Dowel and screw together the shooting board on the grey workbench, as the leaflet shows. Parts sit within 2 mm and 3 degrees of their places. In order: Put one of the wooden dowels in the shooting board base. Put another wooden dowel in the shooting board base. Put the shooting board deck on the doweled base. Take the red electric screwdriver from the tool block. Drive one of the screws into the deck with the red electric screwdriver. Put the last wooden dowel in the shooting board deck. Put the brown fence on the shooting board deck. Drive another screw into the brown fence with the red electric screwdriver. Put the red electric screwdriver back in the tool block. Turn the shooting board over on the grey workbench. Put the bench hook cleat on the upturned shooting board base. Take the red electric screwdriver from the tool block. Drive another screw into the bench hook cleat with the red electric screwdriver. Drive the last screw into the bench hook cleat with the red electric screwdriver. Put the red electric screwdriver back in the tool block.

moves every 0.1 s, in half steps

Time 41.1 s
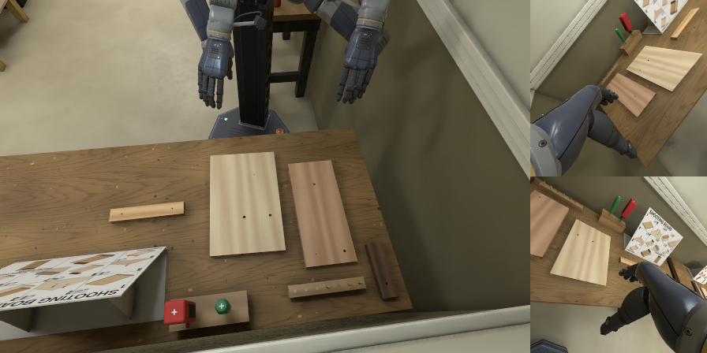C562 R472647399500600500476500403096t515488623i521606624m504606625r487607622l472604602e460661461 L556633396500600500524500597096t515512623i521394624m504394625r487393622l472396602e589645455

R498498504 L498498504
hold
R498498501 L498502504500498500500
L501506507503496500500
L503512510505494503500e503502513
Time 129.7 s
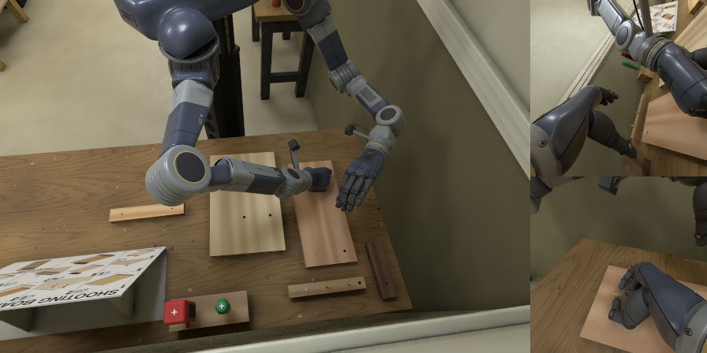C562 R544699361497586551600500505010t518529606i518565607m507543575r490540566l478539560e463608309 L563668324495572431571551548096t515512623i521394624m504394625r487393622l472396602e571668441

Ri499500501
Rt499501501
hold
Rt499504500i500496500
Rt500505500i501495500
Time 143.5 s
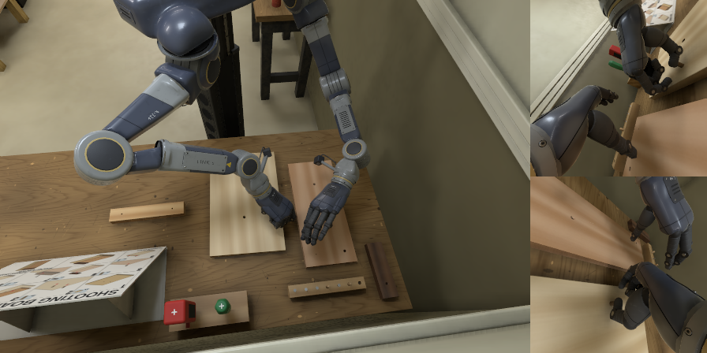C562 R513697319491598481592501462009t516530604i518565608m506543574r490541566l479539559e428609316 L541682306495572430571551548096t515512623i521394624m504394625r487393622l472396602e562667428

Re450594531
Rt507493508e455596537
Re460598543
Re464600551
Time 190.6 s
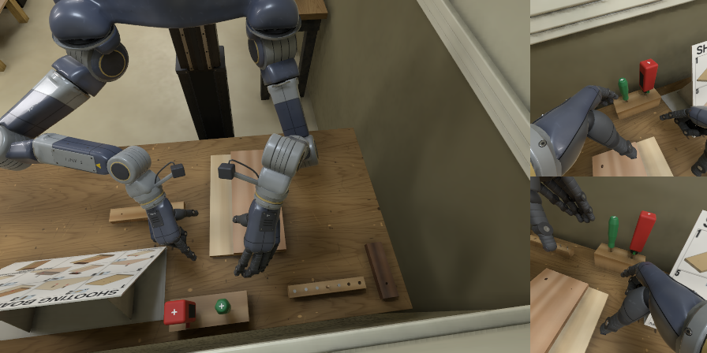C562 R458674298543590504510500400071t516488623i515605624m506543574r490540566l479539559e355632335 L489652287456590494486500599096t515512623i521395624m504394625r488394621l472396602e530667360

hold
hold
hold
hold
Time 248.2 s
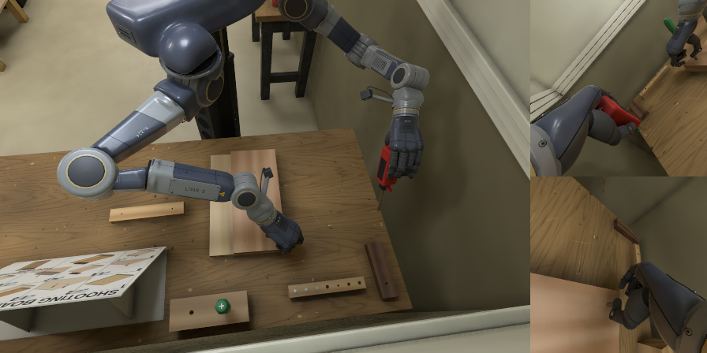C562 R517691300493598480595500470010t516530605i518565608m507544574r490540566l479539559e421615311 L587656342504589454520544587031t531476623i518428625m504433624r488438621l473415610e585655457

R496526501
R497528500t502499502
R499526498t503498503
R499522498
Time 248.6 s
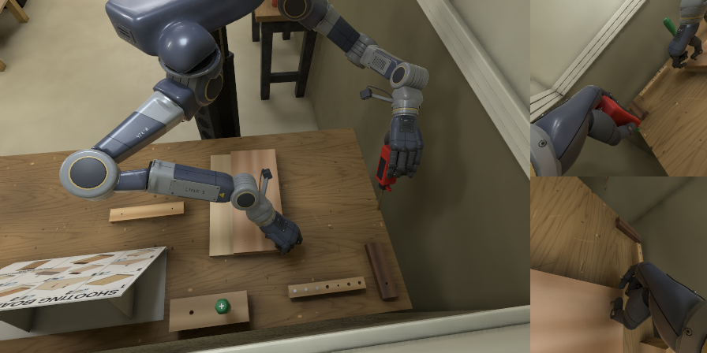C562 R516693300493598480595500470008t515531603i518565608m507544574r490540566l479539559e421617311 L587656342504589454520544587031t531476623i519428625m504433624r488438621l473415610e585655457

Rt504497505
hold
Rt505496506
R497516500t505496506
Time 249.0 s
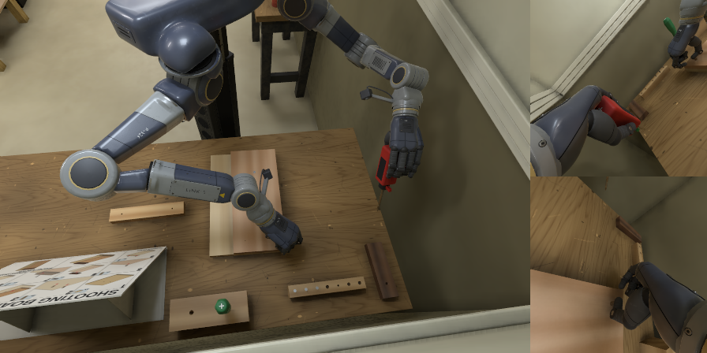C562 R516693300493598480595500470008t516531604i518565608m507544574r490540566l479539559e421617310 L587657342504589454520544587031t531476623i519428625m504433624r488438621l473415610e585655457

R497502500t505495506
R497484500t505495507 Lt493459482
R497470503t504495505
R495464504t501498502
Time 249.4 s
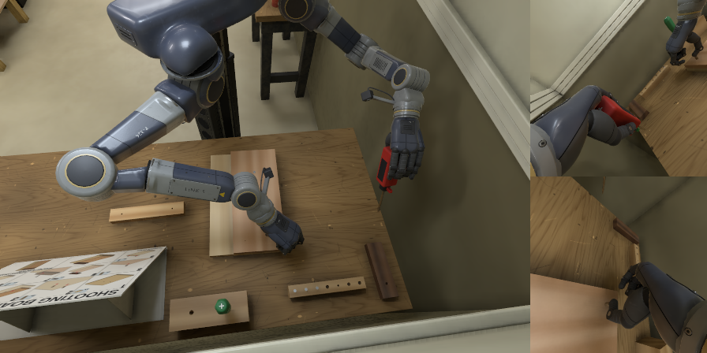C562 R517689300493598480595501470013t521526610i518565608m507544574r490540566l479539559e420614311 L588657341504589454520544588031t531476623i519428625m504433624r488438621l473415610e585655457

R495474507t497502497
R498488504
Rt497503497
hold
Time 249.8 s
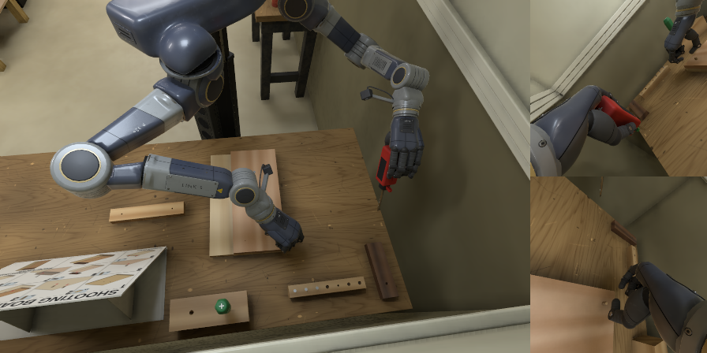C562 R516686300493598480595500470011t518528607i518565608m507544574r490540566l479539559e420611311 L587657342504589454520544587031t531476623i519428625m504433624r488438621l473415610e585655457

hold
hold
hold
R498500504
hold
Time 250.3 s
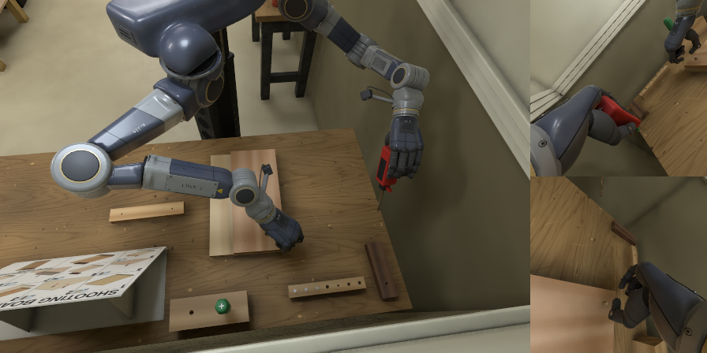C562 R516687300493598480595500470010t518529607i518565608m507544574r490540566l479539559e420612311 L587657342504589454520544587031t531476623i519428625m504433624r488438621l473415610e585655457

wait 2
Ri499501502m500500501
Rt500494507i499508510m499500510r500500503l500499501
Rt501480516i500523517m498508530r499499521l501497512
Rt498466517i501531515m497536547r496524549l499507536 Lt494459482i502528491
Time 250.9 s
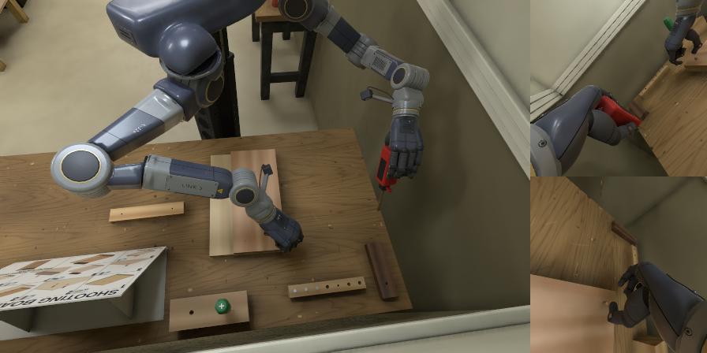C562 R516687300493598480595500470030t518518619i517581622m505545594r490538578l480537566e420612311 L587657342504589454520544587031t531476623i519428625m504433624r488438621l473415610e585655457

Rt498466509i504531506m498559540r497552552l494538548
Rm499554522r498565533l491565531
Rt499490498i503508498r500542509l493557509
Rt499496499m501512500r501522499l498529495
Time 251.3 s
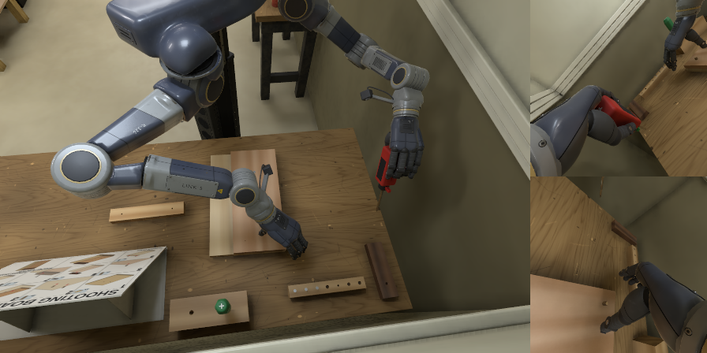C562 R516687300493598480595500470096t516489623i521604625m504604626r487600623l471598606e420612311 L587657342504589454520544587032t531477623i521427626m504432624r488438621l473415610e585655457

Rm500504499r500509499l501509496
Rr500506499l501505497
R504490502502498499500t500507501i500494500m500493499r500492499l501497502 Lt495459482i499529490m500512495
R516474500502496499500t500511501i500491500m500488500r500488500l500496502e517466489
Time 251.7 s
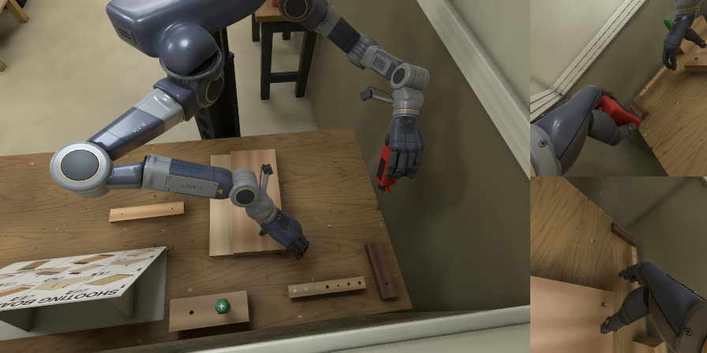C562 R517686300494598480595500470096t515489623i521602625m504605625r488605622l472602604e420611311 L587657342504589454520544587032t531477623i521427626m504432624r488438621l473415610e585655457

R536468496504490499500t500508501i500494500r500490500l500495502e537458479
R562476493506486501500t500505500i500497499l500498501e559468467
R582486489507484499500t500505500i500498500m500499500e577482462
R592492489507484499500t500502500i500499500m500499500e586494463
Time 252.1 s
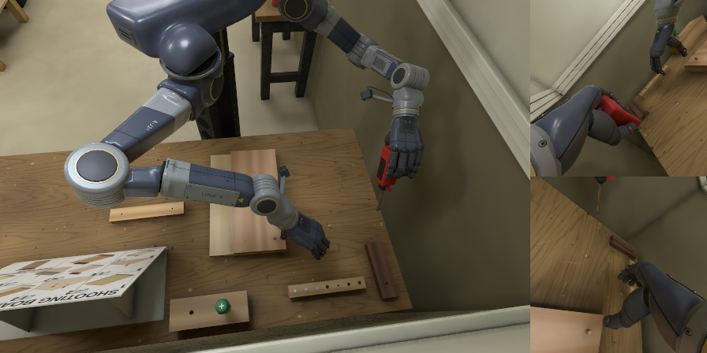C562 R529681298495599484598501479080t515499624i521594625m504595625r488595622l473595607e432604305 L587657342504589454520544587032t532476623i521427626m504433624r488438621l473415610e585655457

R596498491507484499500e588508466 Lt496459482
R596500491509482498500e586518473
R595502489507482496500e584528480
R595502489506484498500e584540485
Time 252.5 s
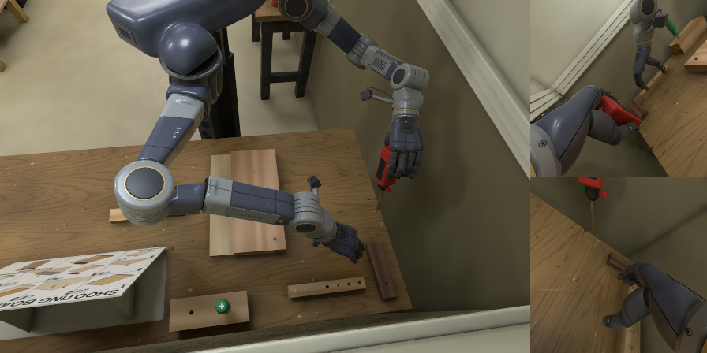C562 R554681296498600491600501494079t515500624i521594625m504594625r488595622l473596607e451607299 L587657342504589454520544587031t533476623i521427626m504433624r488438621l473415610e585655457

R594502488506484498500e586542491
R594504488506484498500e590546499
R595502489506484498500e593544506
R593504490507482499500e598542515
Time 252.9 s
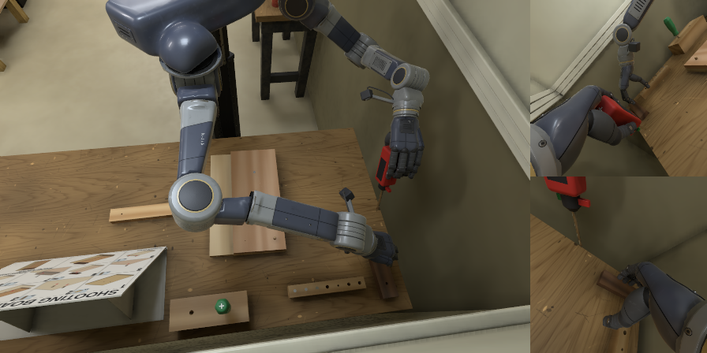C562 R575683293499600496600501507079t515500624i521594625m504594625r488595622l473596607e471616299 L587657342504589454520544587031t533476623i521427626m504433624r488438621l473415610e584655457

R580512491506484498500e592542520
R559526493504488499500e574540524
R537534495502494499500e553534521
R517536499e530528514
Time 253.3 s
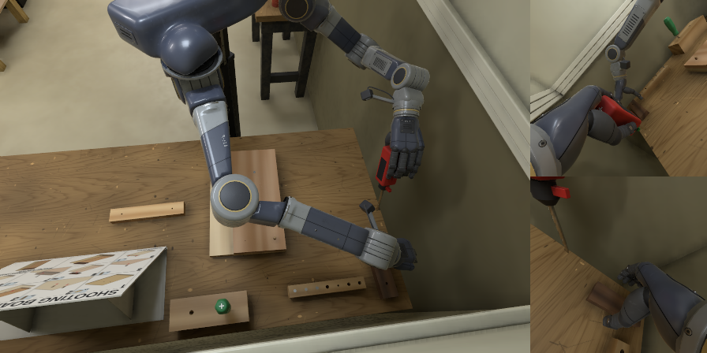C562 R587688292499600500599501515079t515500624i521594625m504594625r488595622l473596607e487624303 L588657342504589454520544587031t533476623i521427626m504433624r488438621l473415610e585655457

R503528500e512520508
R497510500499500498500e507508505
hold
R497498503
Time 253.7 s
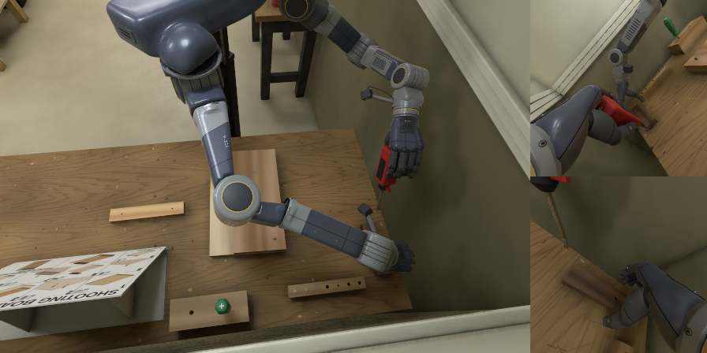C562 R588692292500600500599500515079t515500624i521594625m504594625r488595622l473596607e488626304 L587657342504589454520544587031t533476623i521427626m504433624r488438621l473415610e585655457

hold
R498498510
R496496524
R494496536
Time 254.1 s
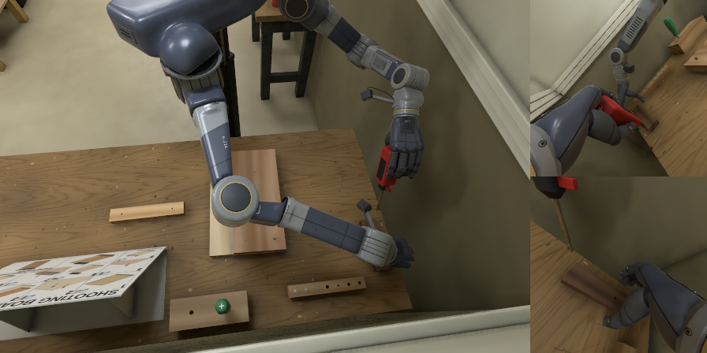C562 R587692295500600500599500515079t515500624i521594625m504594625r488595622l473596607e487626304 L587657342504589454520544587031t533476623i521427626m504433624r488438621l473415610e585655457

R491496546 Lt496459482
R493496545500498500500
R494496536
R496498527
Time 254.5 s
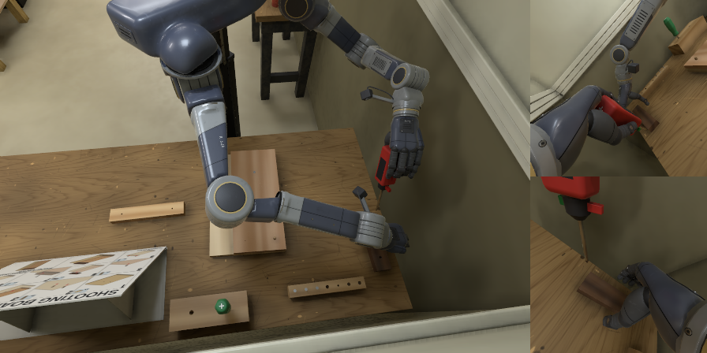C562 R586691303500600499599500516079t515500624i521594625m504594625r488595622l473596607e484625303 L587657342504589454520544587031t534476623i521427626m504433624r488438621l473415610e585655457

hold
hold
hold
hold
hold
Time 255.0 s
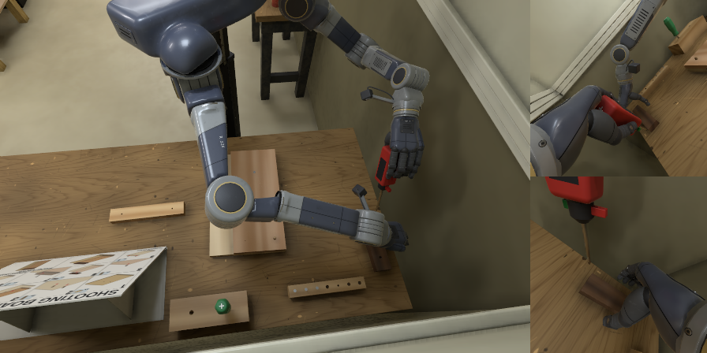C562 R586691304500600500599500516079t515500624i521594625m504594625r488595622l473596607e484625303 L587657342504589454520544587031t534476623i521427626m504433624r488438621l473415610e585655457

R498506517
R497514531e506498501
R497516531
R497514521
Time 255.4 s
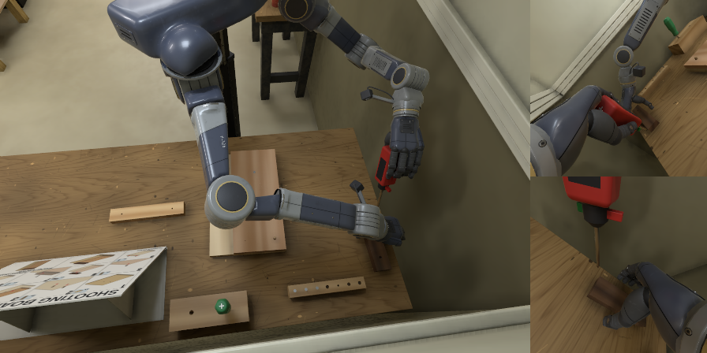C562 R586694309500600499599500516079t515500624i521594625m504594625r488595622l473596607e485624302 L587657342504589454520544587031t534476623i521427626m504434624r488438621l473415610e585655457

R497516513
R498518504
R498510501
R497502503
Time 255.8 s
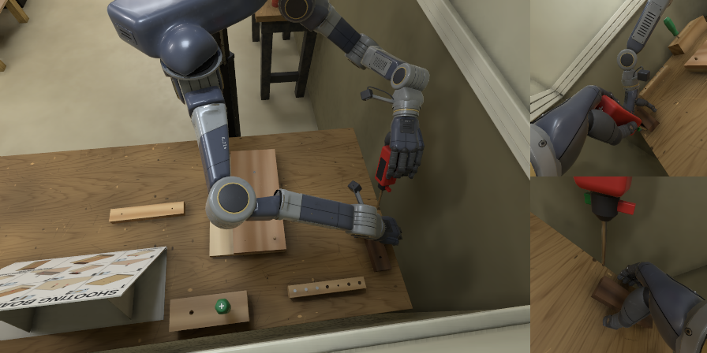C562 R586698309500600500599500516079t515500624i521594625m504594625r488595622l473596607e485626303 L587657342504589454520544587031t534476623i521427626m504434624r488438621l473415610e585655457

hold
hold
Rt500505500i500496500m500496500r500497500l500497501
Ri500495500m500495500r500496500l500496502
Rt500505500i500495500m500495500r500496500
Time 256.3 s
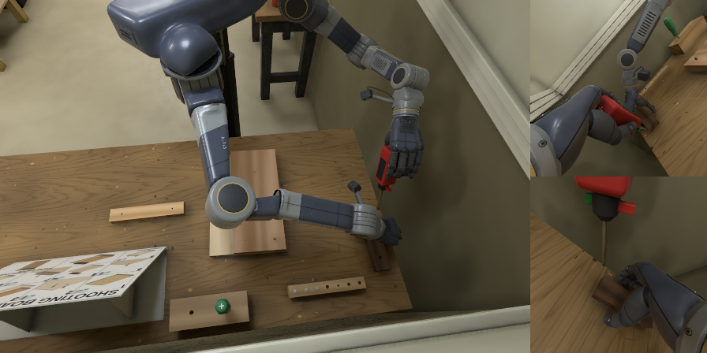C562 R586698310500600500599500516072t515504624i521590625m504590625r488592622l473593608e485626303 L587657342504589454520544587031t534476623i521427626m504434624r488438621l473415610e585655457

Rt500505500i500495500m500495500r500496500l500494502
Rt500505500i500495500m500495500r500496500l500492501
Rt500505500i500495500m500495500r500496500
Rt500505500i500495500m500495500r500495500l500496500
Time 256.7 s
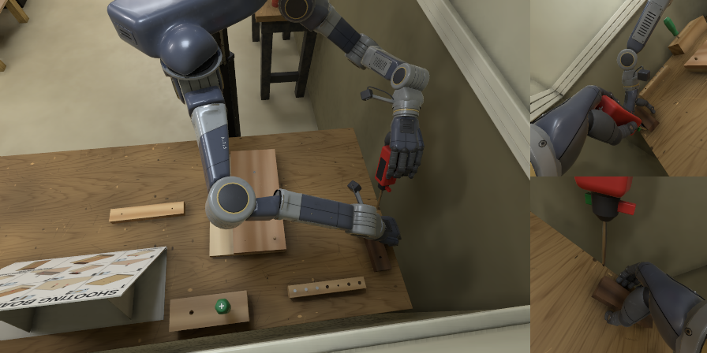C562 R586698310500600500599500516061t515509624i521584625m504584625r488587622l473584609e485626303 L587657342504589454520544587031t534476623i521427626m504434624r488438621l473415610e585655457

Rt500504500i500495500m500495500r500495500l500496500
Rt500504500i500495500m500495500r500495500l500495500
Rt500504500i500495500m500495500r500495500
Rt500504500i500495500m500495500r500495500l500496500
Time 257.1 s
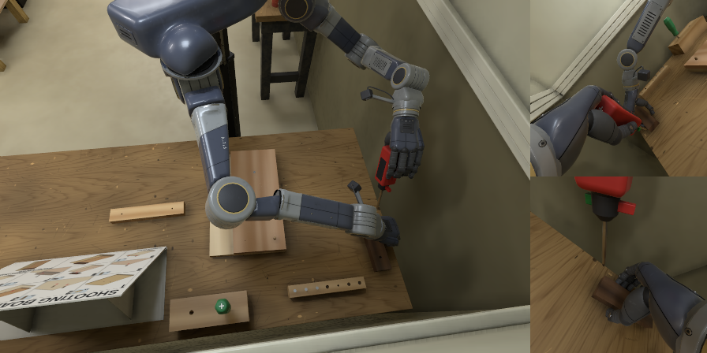C562 R586698310500600500599500516050t515514624i520578625m504578625r488581622l473579609e485626303 L587657342504589454520544587031t534476623i521427626m504434624r488438621l473415610e585655457

Rt500504500i501495500m500495500r500495500l500496500
Rt500504500i501495500m500495500r500495500l500496500
Rt500504500i500495500m500495500r500495500l500496500
Rt500499500i500495500m500498500r500495500l500496500
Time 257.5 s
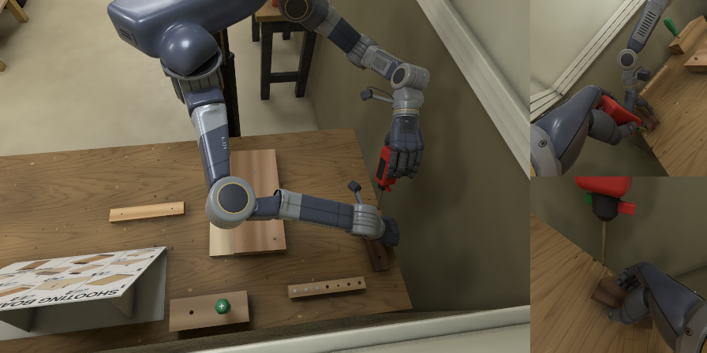C562 R586698310500600500599500516043t515516624i521574625m504574626r488575622l473574609e485626303 L587657342504589454520544587031t534476623i521427626m504434624r488438621l473415610e585655457

Rt501517497i499492498m500496498r500494500l500496500
Rt503535490i499484496m500492497
Rt505548481i499478493m500488496r500493498
Ri500477493r500492498
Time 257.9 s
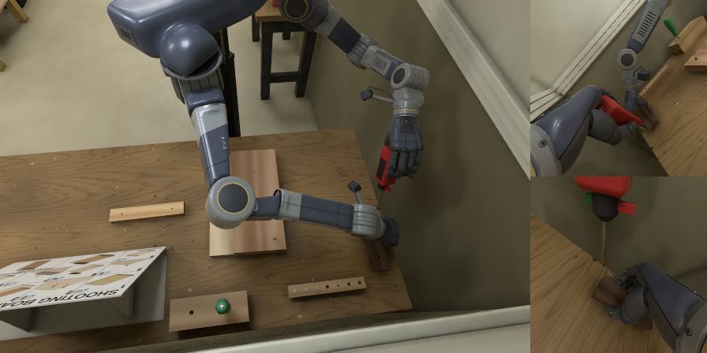C562 R586698310500600500599500516039t516520624i520573625m504573625r487573622l473571609e485626303 L587657342504589454520544587031t534476623i521427626m504434624r488438621l473415610e585655457

Rt504546481i500474492m501486496l500498500
R498496501m501485496
R498486501t502545481
R498472501
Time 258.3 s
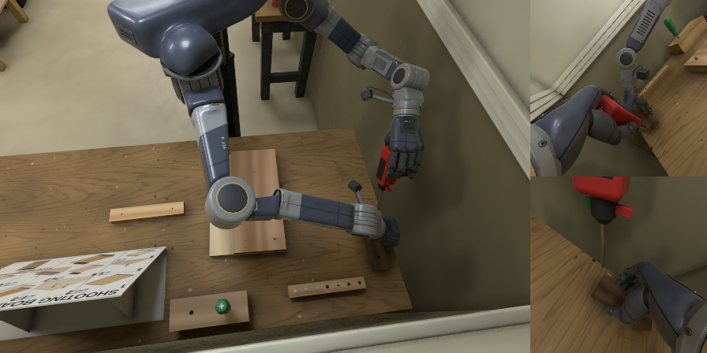C562 R586696309500600500599500516038t517520624i521573625m504573625r487572622l472569609e485626303 L587657342504589454520544587031t534476623i521427626m504434624r488438621l473415610e585655457

R495458504
R490450503500502500500e492468494
R474456500500514500500
R459468498498528501500 Lt493459483i499530490m501510496
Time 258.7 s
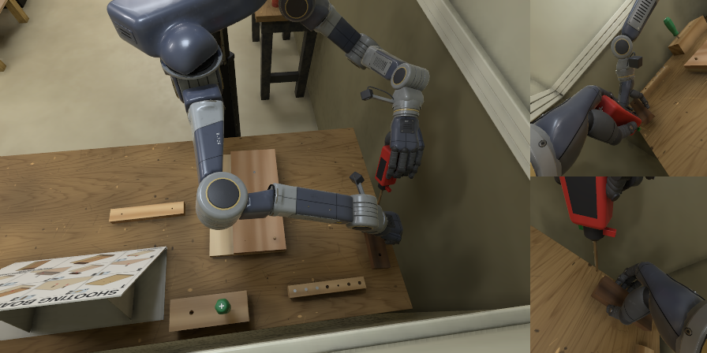C562 R582687309500600500600500508038t517520624i521573625m504573625r487572622l472569609e481619301 L587657342504589454520544587031t534476623i520427626m504434624r488438621l473415610e585655457

R446482498498534501500
R439488498500536500500
R439490498500538500500e463448497 Li502528491
R439488498498538501500t501545481r501492498e467456498
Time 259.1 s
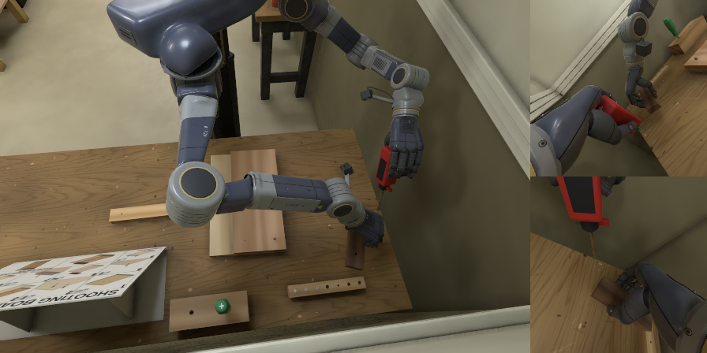C562 R569684308499600499598500480038t517520624i521573625m504573625r487572622l472569609e472607299 L587657342504589454520544587030t534475623i517428625m504434624r488438621l473415610e585655457

R439490498498538501500e466474500
R441490497498538501500e466484500
R439490496500538503500e466490500
R441488497500536503500e466492500
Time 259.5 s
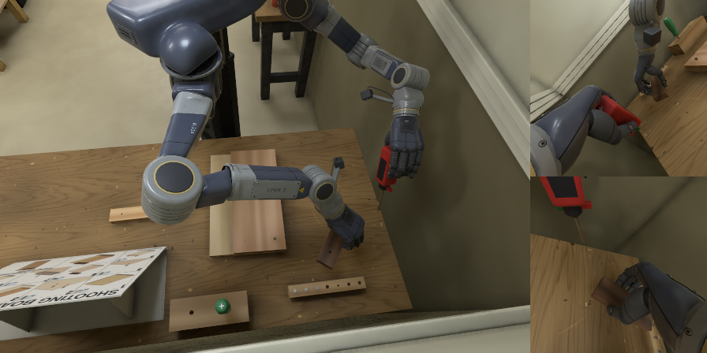C562 R556682307498600498588501453038t517520624i521573625m504573625r488572622l472569609e463602299 L587657342504589454520544587030t534476623i517428626m504434624r488438621l473415610e585655457

R439490498498536501500e470496501
R438490497498538501500e470496501
R438490497498538501500e474494503
R438490497500536503500e475492505
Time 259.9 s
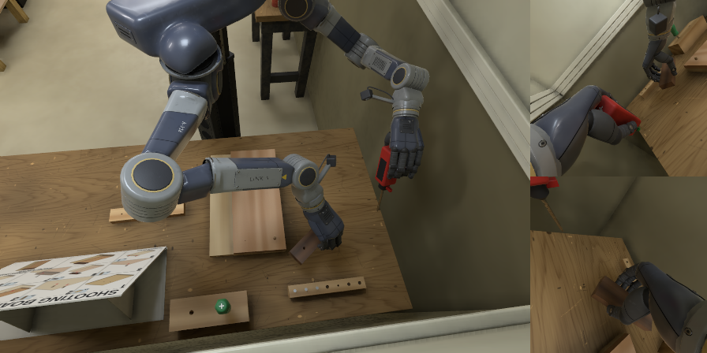C562 R542681306497600498572501430038t517520624i521573625m504573625r488572622l472569609e455601299 L587657342504589454520544587030t534476623i517428626m504434624r488438621l473415610e585655457

R438488497500536503500t500545481e475492505
R438488497498538501500e477494504 Lt492460483
R438490497498538501500e478494505
R438490497500536503500e478494505
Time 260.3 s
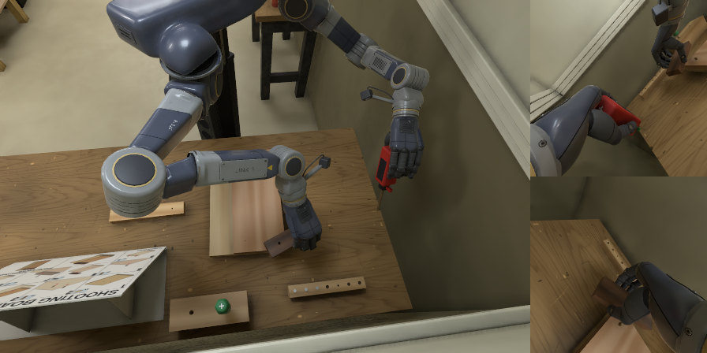C562 R528679304496600499549501413038t515520624i521573625m504573625r488573622l472569609e449600300 L587657342504589454520544587030t534476623i517428626m504433624r488438621l473415610e585655457

R438488494500536503500e478492505
R439488496498536501500e481492505
R442492499500536503500e484496506
R445496499500536503500e488500505
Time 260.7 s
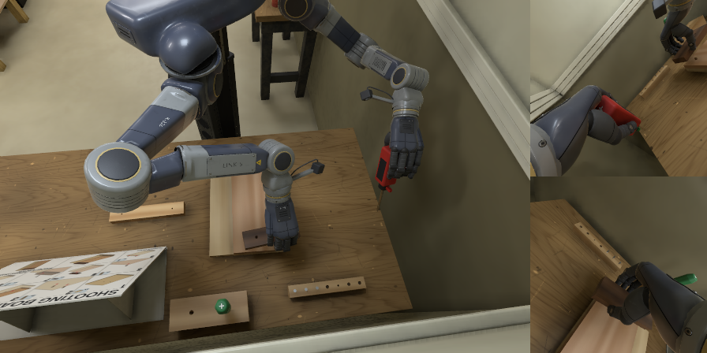C562 R515677303495600500523501403038t515520624i521573625m504573625r488573622l472569609e443598302 L587657342504589454520544587030t534476623i517428626m504433624r488438621l473415610e584655457

R456506500498528501500
R467516501498520501500
R478528502 Lt491460483i502529490
R488532502
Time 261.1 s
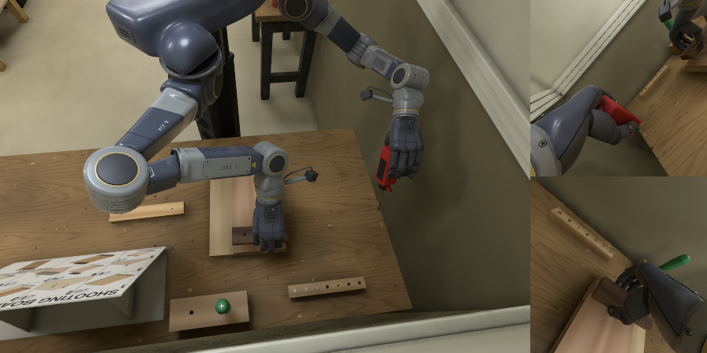C562 R509681303494600500511500401038t515520624i521573625m504573625r488573622l472569609e441601302 L587657342504589454520544587030t533476623i517428625m504433624r488438621l473415610e585655457

R496520501
hold
hold
hold
R500502503499500498500
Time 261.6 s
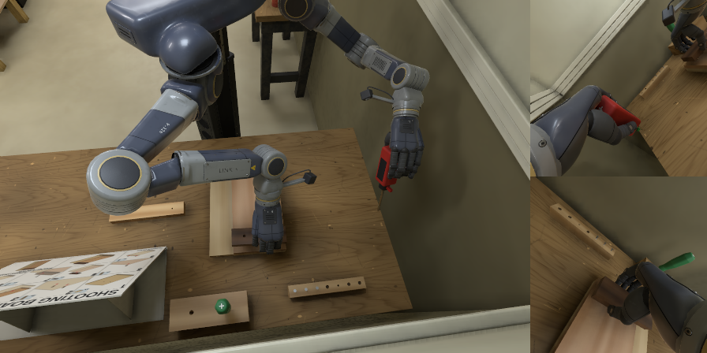C562 R509683302494600500511500401038t515520624i521573625m504573625r488573622l472569609e441603302 L587657342504589454520544587030t533476623i517428625m504433624r488438621l473415610e585655457

R500506503499500496500
R498504504498498494500
R498502504498498494500
R500502503e503500500 Lt490460483
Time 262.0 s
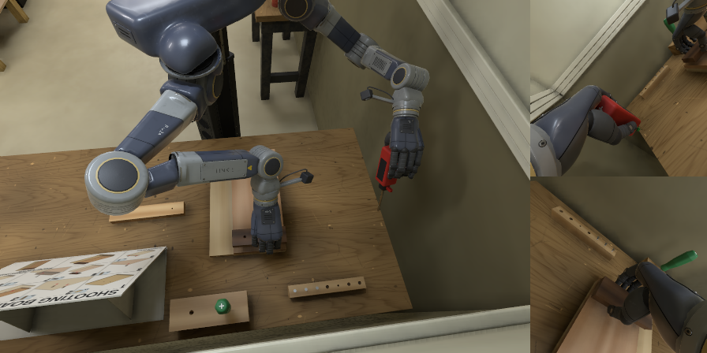C562 R509685303498600499512499401038t515520624i521573625m504573625r488573622l472569609e439604302 L587657342504589454520544587030t533476623i517428625m504433624r488438621l473415610e585655457

R500502503
R498500501
R497500500
hold
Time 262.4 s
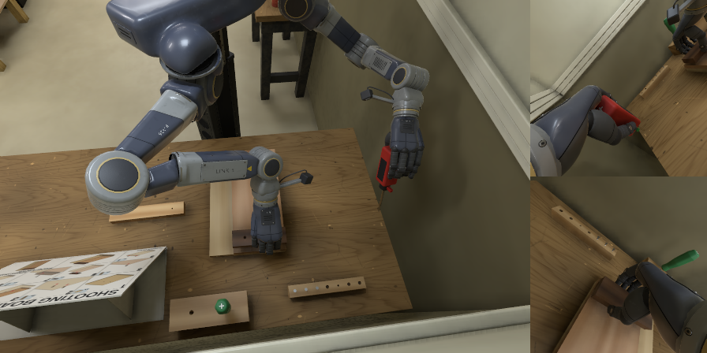C562 R509685302498600499512499401038t515520624i521573625m504573625r488573622l472569609e440604302 L587657342504589454520544587030t532476623i517428625m504433624r488438621l473415610e585655457

R497500503
R499500506
R501500507
R501500504
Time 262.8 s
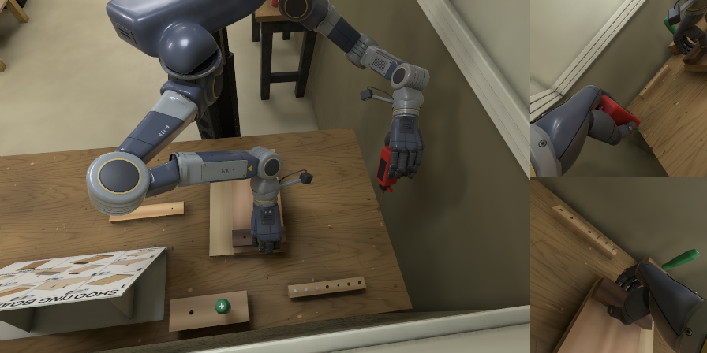C562 R509686303498600498512499401038t515520624i521573625m504573625r488573622l472569609e440605302 L587657342504589454520544587030t532476623i517428625m504433624r488438621l473415610e585655457

R500502503
R500504503
R500506503
hold
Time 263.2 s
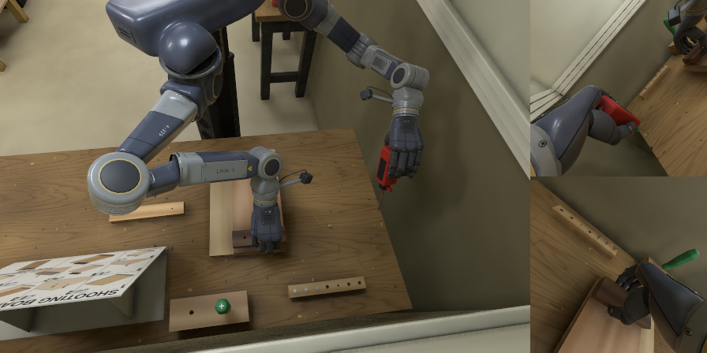C562 R509686303499600498512498401038t514520624i521573625m504573625r488573622l472569609e440605302 L587657342504589454520544587030t532476623i517428625m504433624r488438621l473415610e585655457

hold
R498500501
R498496501
R498496501
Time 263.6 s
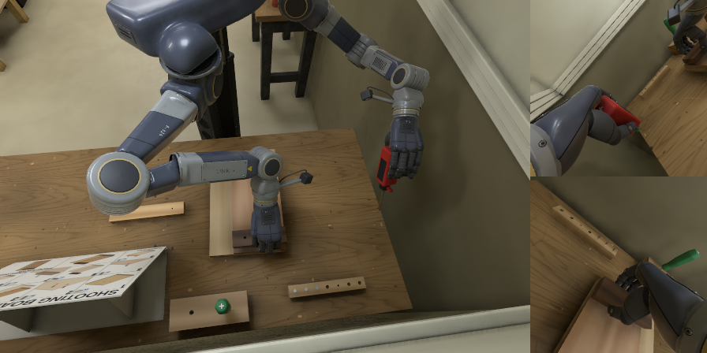C562 R509686303499600499512499401038t514520624i521573625m504573625r488573622l472569609e440605302 L587657342504589454520544587030t532476623i517428625m504433624r488438621l473415610e585655457

R497498500
R499498498
hold
R498498501
R497498503
